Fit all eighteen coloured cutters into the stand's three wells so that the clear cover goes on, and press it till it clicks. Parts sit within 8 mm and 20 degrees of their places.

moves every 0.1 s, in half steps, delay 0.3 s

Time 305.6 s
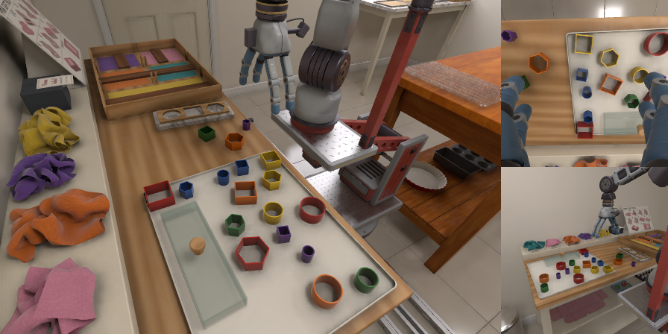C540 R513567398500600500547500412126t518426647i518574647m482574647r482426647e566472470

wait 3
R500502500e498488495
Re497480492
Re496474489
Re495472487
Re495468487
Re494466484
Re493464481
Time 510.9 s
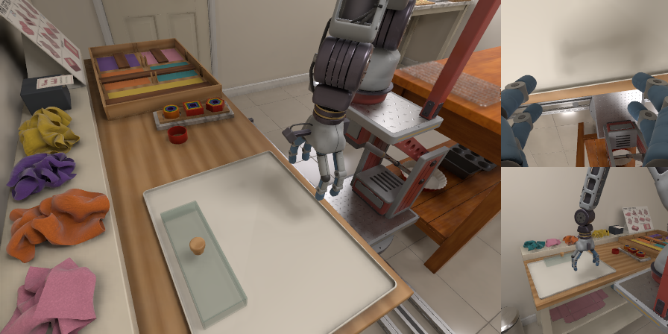C540 R544601366499600501463499593105t519440647i518560647m482560647r482440647e563453400

hold
R500500500
R501500503
R508500515
R515500534
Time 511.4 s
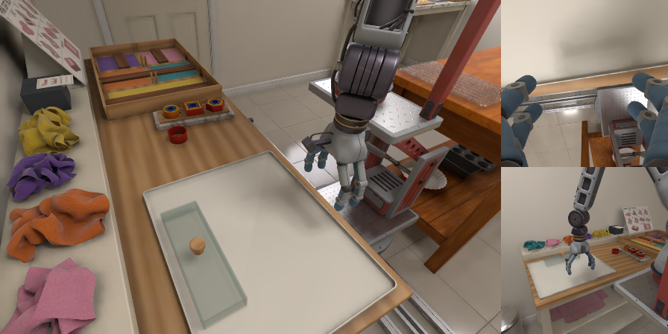C540 R550601361500600500464500593105t519440647i518560647m482560647r482440647e566453398

R526500558
R532500579
R531500572
R521502550
R511502523
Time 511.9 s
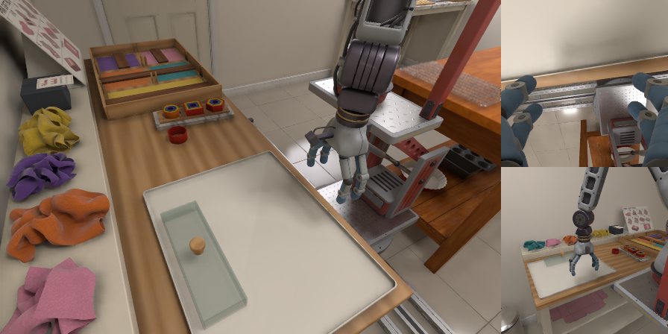C540 R553601368500600500464500593105t519440647i518560647m482560647r482440647e568451401

hold
hold
hold
R483500508t500505500i500497500m500498500r500502500
R463500518t500509500i500494500m500495500r500505500
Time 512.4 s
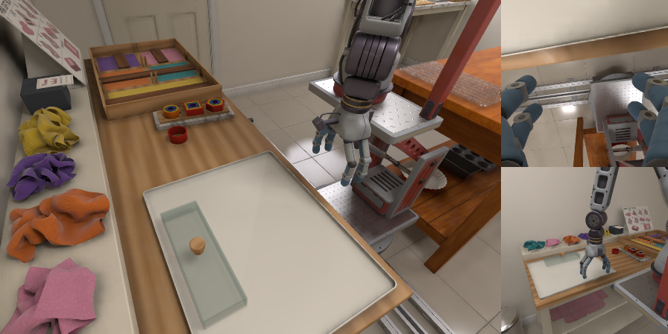C540 R558601379500600500464500593105t519440647i518560647m482560647r482440647e569448405

R433500535t500512500i500490500m500491500r500509500
R407502547i500489500m500490500r500510500
R390502557t500505500i500489500m500490500r500511500
R386502560t500503500i500495500m500491500r500509500
R384500561t500504500i500496500m500496500r500504500
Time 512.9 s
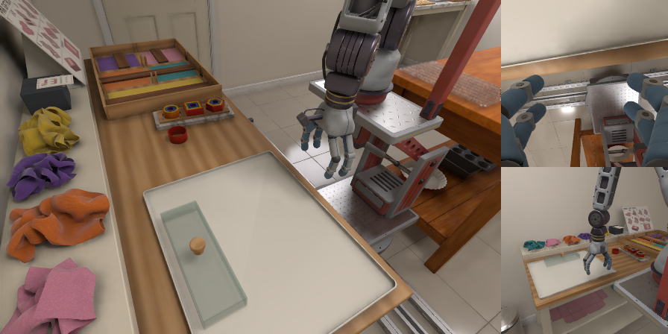C540 R548601384500600500464500593087t518450647i518553647m482554647r482446647e564448407

R384500561t500498500i500499500m500500499
R382498560t500499500i500491499m500494499r500507499
R382498560t500498500i500499500m500499500r500501500
R381500561t500503500m500499500
R383500562501502503500i500499500m500497500r500502500
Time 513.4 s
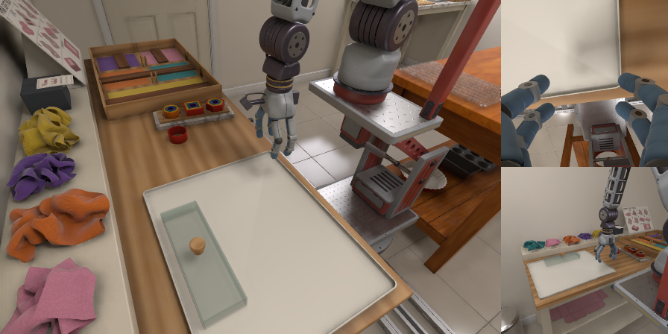C540 R518602400501600499464501593076t518453647i518545647m482545647r482455647e546450419

R383500562t500503500i500501500m500501500r500499500
R385498561m500501500
R384500561
R384504561
R387520558
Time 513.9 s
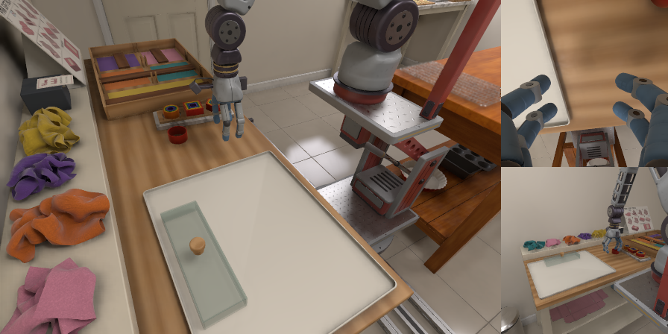C540 R487601416500600499464501593070t518456647i518542646m482542647r482458647e531455430

R396534553
R422538539
R451532526
R477518511
hold
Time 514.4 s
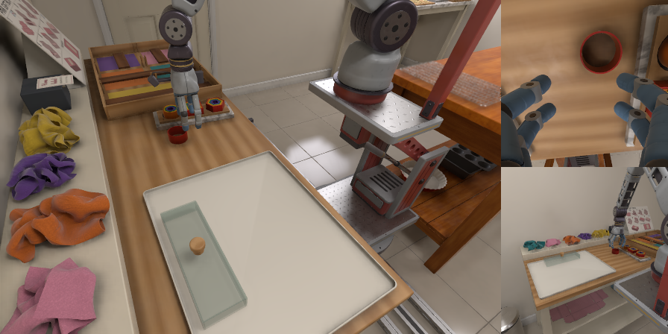C540 R458606431500600500464501593071t518456647i518543647m482543647r482457647e516467440

hold
hold
hold
R500514500
R499530502
R499544502
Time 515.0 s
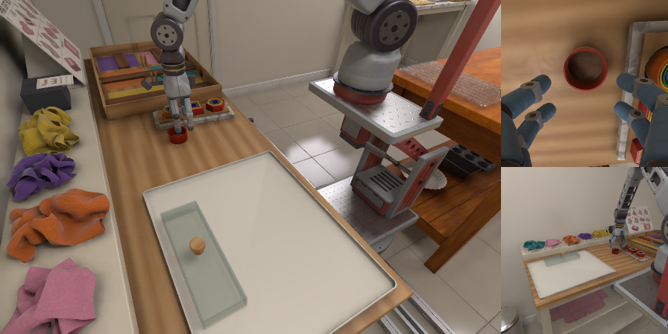C540 R454610433500600500464500593071t518456647i518543647m482543647r482457647e511472441

R500544500
R500534500
R500520500t500501500i500498500m500498500r500501500
R500510500t500505500i500495500m500495500r500505500
R498506499t500508500i500491500m500491500r500508500
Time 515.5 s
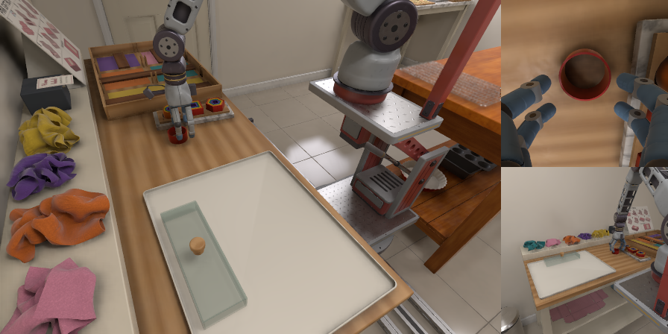C540 R453617434500600500464500593071t518456647i518543647m482543647r482457647e507477441

R500502500t500510500i500489500m500489500r500511500
Rt500511500i500488500m500488500r500512500
Rt500501500i500498500m500499500r500501500
R500498500t500504499i500493499m500497499r500503499
R500486500t500508498i500487497m500493498r500507498
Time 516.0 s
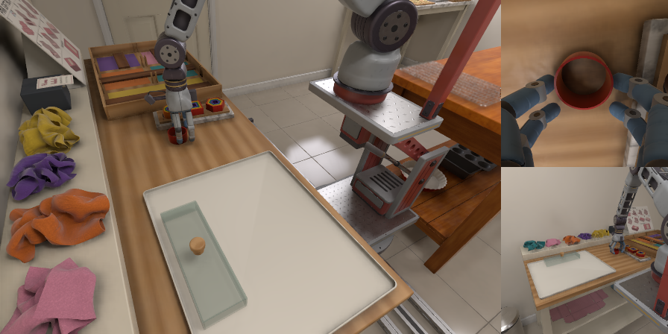C540 R453621433500600500464500593057t518463647i518536647m482536647r482464647e505479441

R500470500t500510498i500485497m500490498r500510498
R498446504t500513498i500483497m500490498r500511498
R496430514
R487434538
R475452563
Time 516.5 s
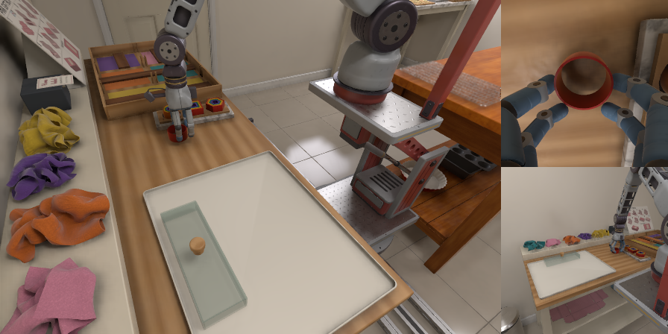C540 R453617434500600500464500593055t518464647i518535647m482526645r482474645e507477441

R466474588501498498500
R463490599
R467502586
R475506563
R487512533500498500500
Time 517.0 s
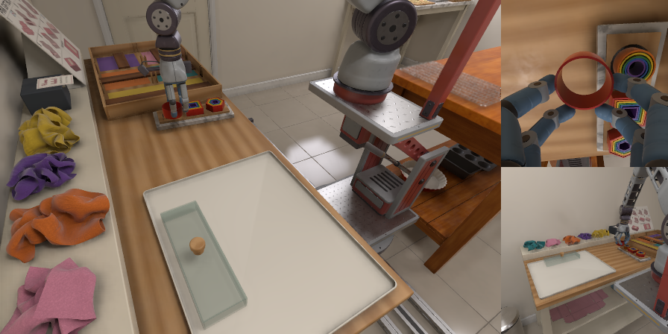C540 R450604443499600500464500593055t518465647i518536647m482520644r482481644e511470449

R495516515
R499512502
hold
hold
hold
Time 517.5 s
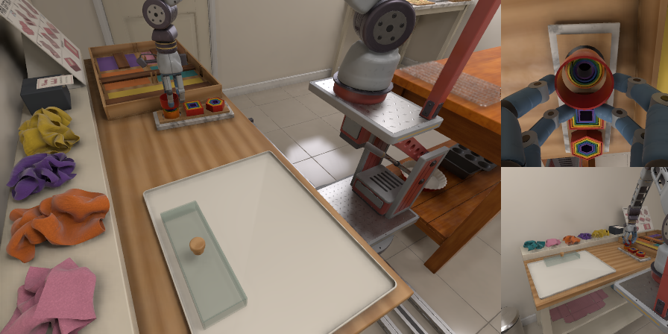C540 R443606460500600500463501593055t518465647i518536647m482520644r482481644e508474457

R498506499
R498512499
R498516499
R500514500
hold
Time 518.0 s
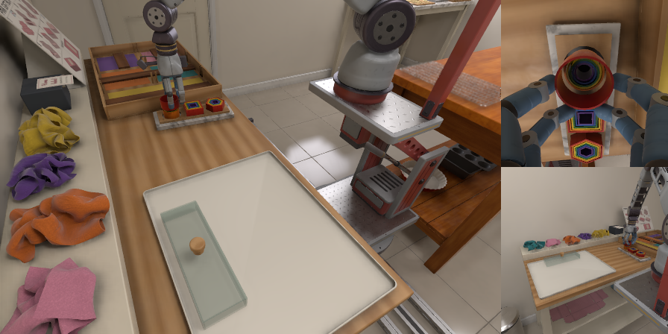C540 R443607460500600500463500593055t518465647i518536647m482520644r482481644e507475457

hold
hold
R501508498
R501518498
R500520500
R499516502
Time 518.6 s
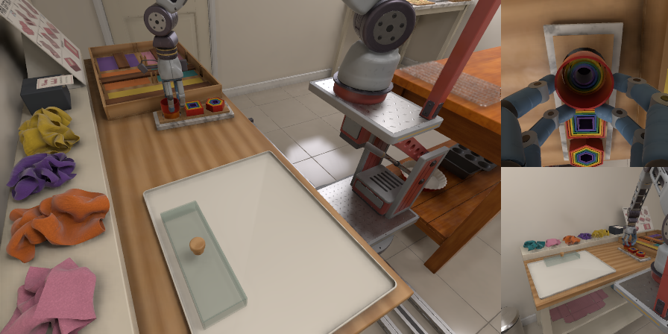C540 R443609460500600500463500593055t518465647i518536647m482520644r482481644e506476457

hold
hold
R500500500
hold
hold
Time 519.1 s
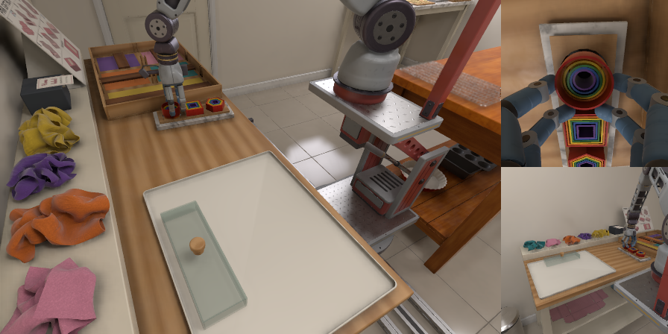C540 R443613460500600500463500593055t518465647i518536647m482520644r482481644e504479457

hold
R500504500
R500508500
R500512500
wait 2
R500500500
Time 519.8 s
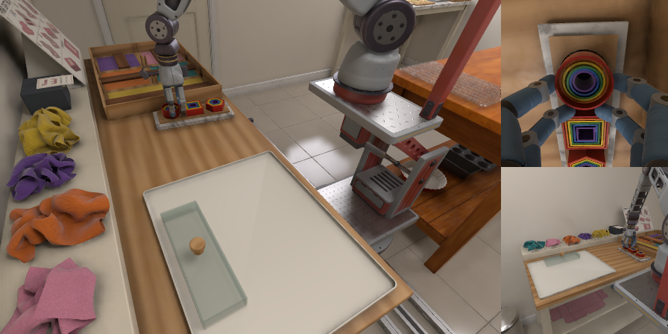C540 R443614460500600500463500593055t518465647i518536647m482520644r482481644e504479457

hold
Rt500509499i500487498
R500504500t500503500i500495500
R500508500t500499500i500501500
R500508500m500501500r500499500
R501504498t500499500i500501500m500502500r500498500
hold
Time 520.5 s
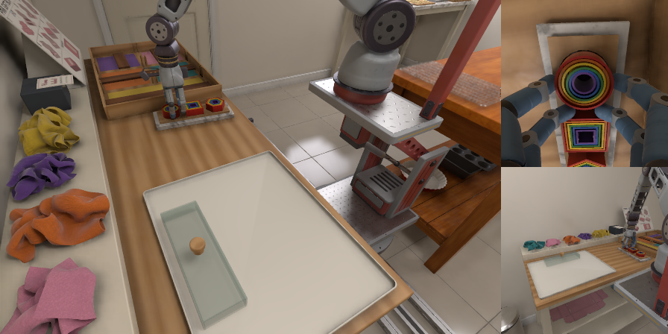C540 R443615460500600500463500593056t518464647i518536647m482520644r482481644e503480457

R500500500t500497500i500503500m500504500r500496500
R500498500t500494499i500507499m500510501r500490501
R498496499t500492500i500509500m500518502r500483502
Rt500495500i500506500m500517502r500482502
R500494500t500501500i500499500m500509501r500490501
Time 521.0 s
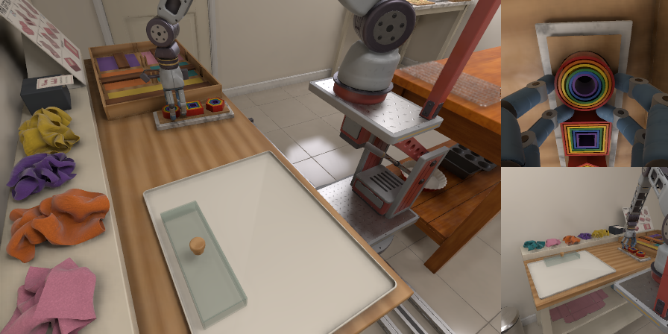C540 R443616460500600500463500593060t518462647i518538647m482522644r482479644e503481457

R500480500t500500499i500500499m500506501r500493501
R501464498t500496500i500504500m500507501r500492500
R505448489500496500500t500491500i500508500m500510500r500490500
R509440471500490500500t500489500i500511500m500512500r500488500
R518456438500476500500t500489500i500511500m500512500r500488500
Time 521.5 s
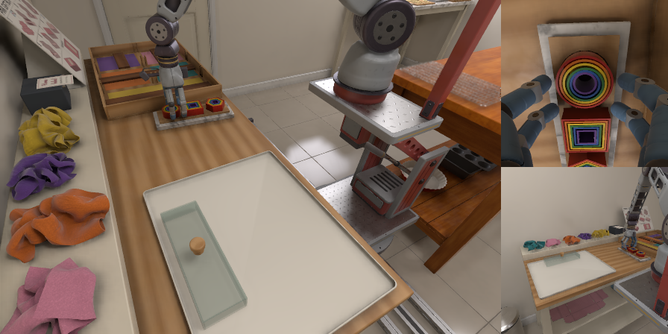C540 R443614460500600500463500593071t518457647i518544647m482540646r482460647e504479457

R527480404500464500500m500510500r500491500
R533494381500456500500t500497500i500504500
R536498371500454500500i500500499
R537500367500452500500i500499500
R537500367498452499500
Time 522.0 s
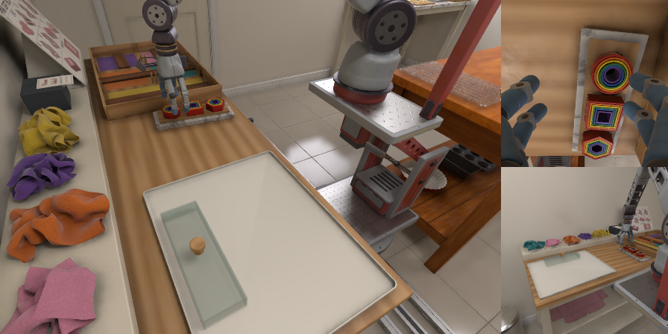C540 R447603448500600500448500586100t519442647i518558647m482556647r482444647e511471450

R539500368498452499500
R538500370500452500500
R538500370500452500500
R538500370498452499500
R538500370498452499500
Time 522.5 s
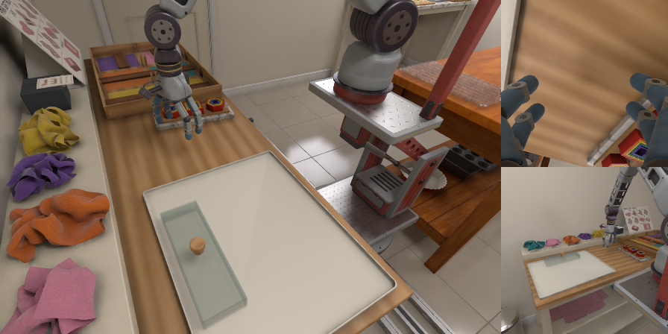C540 R456603413500600500417500556100t519442647i518558647m482558647r482443647e516469431

R537500369498452499500
R538500370500452500500
R538500370500452500500
R538500370498452499500
R537500369498452499500
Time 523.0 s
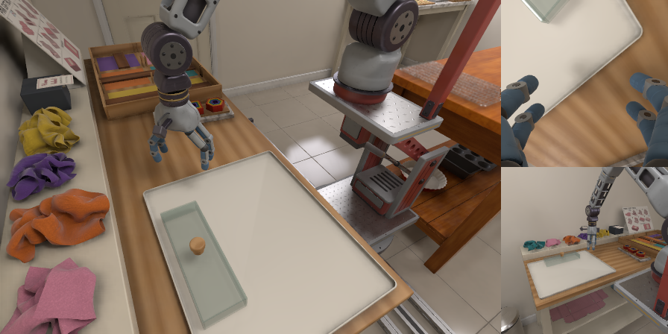C540 R467603378500600500401500514100t519442647i518558647m482558647r482443647e522471411

R538498370498452499500
R537500374500454500500
R528506396500462500500
R520516423498472499500
R510524459498486499500
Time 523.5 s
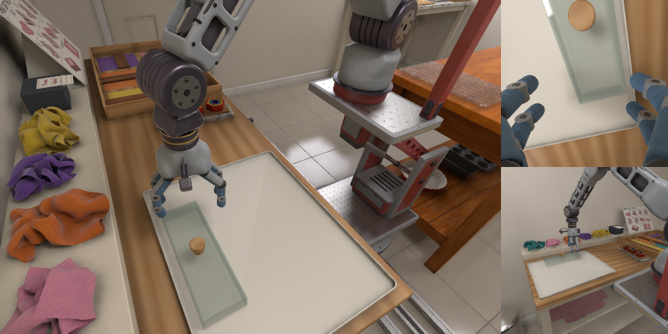C540 R477603344500600500405500470100t519442647i518558647m482558647r482443647e529478393

R503528484
R501518498
R500506500
hold
R499500502500498500500
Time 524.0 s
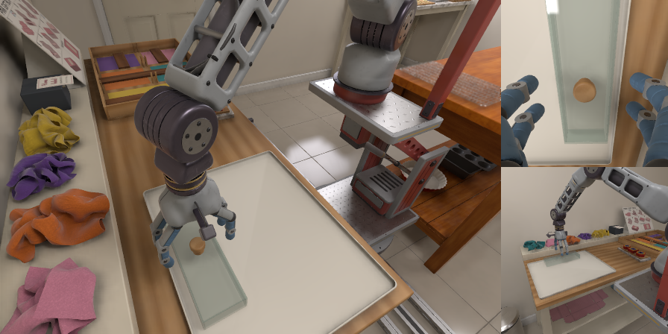C540 R482607326500600500413500451100t519442647i518558647m482558647r482443647e531487383

hold
R500500500
R500504500
R499514502500502500500
R499528506
